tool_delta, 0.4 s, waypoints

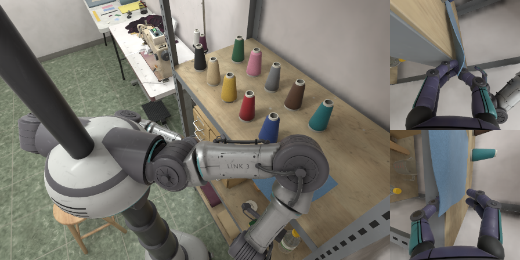R 177 592 234, 64 32 70, 22 -95 24, 31, tips 0 -22 96, 8 21 97, -8 20 97. L 101 613 374, 94 10 -34, -4 -93 -37, 0, tips 0 3 97, 8 -2 97, -8 -1 97. Camera 613, -6 77 64, 100 8 0

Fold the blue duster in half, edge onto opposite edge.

R500495500500500500484t500509500i500492500m500492500 L500500500t500474479i500521486m500518487
